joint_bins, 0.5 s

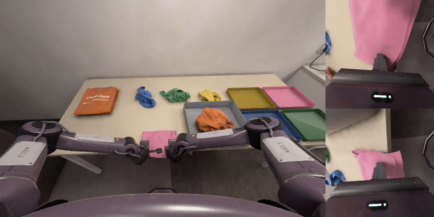R joints 61 25 -114 97 -37 -58 55, 424 -65 19, 51 0 -86, -86 0 -51, 0. L joints 61 35 -116 103 -25 -56 44, 416 93 18, 51 0 -86, -86 -1 -51, 0. Torso joints 844. Base. Head 0 50. Camera 130 -16 755, 64 1 -77, 0 -100 -1

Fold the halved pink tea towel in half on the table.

127 129 128 130 128 126 128 0 127 129 127 131 128 125 128 0 128 128 128 128 128 128
